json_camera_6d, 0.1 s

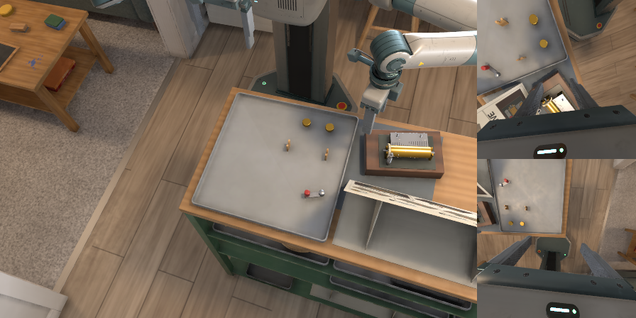R -34 -308 1049, 14 46 88, -89 -33 31, 128. L 362 -109 1127, 14 47 87, 55 -77 32, 69. Camera 1955, -14 -47 -87
{"right": {"position": [-0.034, -0.308, 1.049], "rotation": [-0.429, 0.825, -0.369, -0.893, -0.325, 0.311], "gripper": 0.128}, "left": {"position": [0.362, -0.109, 1.127], "rotation": [-0.825, -0.431, 0.365, 0.546, -0.773, 0.323], "gripper": 0.069}}

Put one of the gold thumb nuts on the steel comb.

{"right": {"position": [-0.034, -0.308, 1.049], "rotation": [-0.429, 0.825, -0.368, -0.893, -0.325, 0.312], "gripper": 0.128}, "left": {"position": [0.345, -0.112, 1.136], "rotation": [-0.925, -0.257, 0.279, 0.355, -0.847, 0.396], "gripper": 0.065}}
